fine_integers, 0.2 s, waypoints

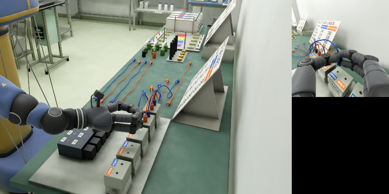R 981 -546 157, 76 64 -16, 65 -76 2, 0, tips 0 -14 159, 15 4 160, -15 13 161. Camera 1176 -1233 622, -22 84 -49, 97 26 2
98124,-54585,15690,-19739,-7443,-16952,8,0,-1396,15922,1517,395,15957,-1517,1328,16051

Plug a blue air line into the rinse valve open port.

98416,-54051,14270,-18626,-6888,-17987,59,0,332,14731,1517,-823,15121,-1517,-275,15151
